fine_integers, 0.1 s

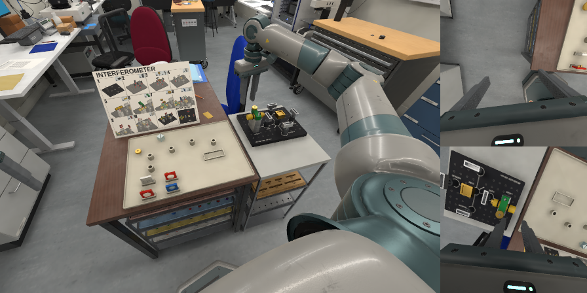R 628 -473 923, 0 0 -100, 3 100 0, 40. L 562 330 937, 0 0 -100, -1 -100 0, 128. Camera 124 -40 1338, 58 -34 -74, -50 -86 0
62788,-47348,92287,-497,-31373,22,4035,56151,33017,93690,-31407,92,5,12800

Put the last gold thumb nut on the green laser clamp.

63449,-44461,92281,2511,-31267,23,4035,56142,33014,93713,-31411,92,-2,12800
